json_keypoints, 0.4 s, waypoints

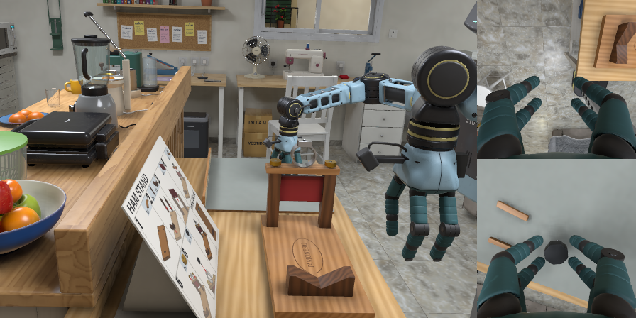R 481 -394 53, 1 1 -100, 50 -86 -1, 36, tips 19 -26 131, 19 26 131, -19 26 131, -19 -26 131. L 401 468 281, 0 0 -100, 2 -100 0, 46, tips 19 31 131, 19 -31 131, -19 -31 131, -19 31 131. Base. Camera 646 1018 573, -1 -95 -32, -100 0 3
{"right": {"points": [479.8, -395.3, 173.4, 466.6, -369.9, 53.6, 494.8, -418.2, 53.3], "thumb": [18.5, -26.1, 131.2], "index": [18.6, 26.1, 130.7], "middle": [-18.6, 25.9, 131.0], "ring": [-18.6, -25.8, 131.3]}, "left": {"points": [400.2, 467.6, 401.4, 401.4, 434.6, 281.4, 400.0, 500.5, 281.4], "thumb": [18.6, 31.0, 130.8], "index": [18.6, -31.1, 131.3], "middle": [-18.6, -31.0, 130.9], "ring": [-18.6, 30.8, 130.9]}, "base": [0.0, 0.0, 0.000]}

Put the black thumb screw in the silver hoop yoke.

{"right": {"points": [479.8, -395.1, 173.5, 475.3, -385.0, 53.5, 485.9, -403.2, 53.4], "thumb": [18.5, -13.7, 131.2], "index": [18.6, 13.9, 130.8], "middle": [-18.6, 16.0, 131.1], "ring": [-18.6, -13.9, 131.4]}, "left": {"points": [400.2, 467.6, 401.5, 401.4, 434.6, 281.5, 400.0, 500.4, 281.4], "thumb": [18.6, 31.1, 130.7], "index": [18.6, -31.2, 131.2], "middle": [-18.6, -31.2, 130.8]}, "base": [-0.1, 0.0, 0.000]}
